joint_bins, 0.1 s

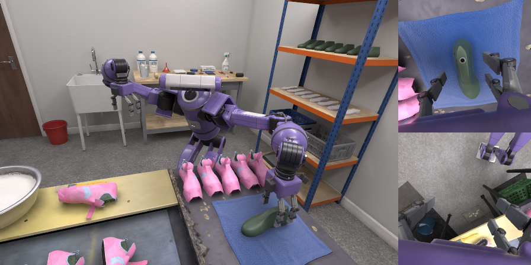R joints 129 103 -52 125 -55 111 -119, 412 -263 215, 0 0 -100, 0 100 0, 128. L joints 87 101 -45 68 97 -98 -49, 576 596 69, -1 0 -100, 68 73 0, 92. Torso joints 270. Camera 1222 578 663, -81 -38 -45, -45 89 5

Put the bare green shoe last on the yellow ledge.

128 128 128 128 128 128 128 255 130 129 119 130 131 135 128 183 128
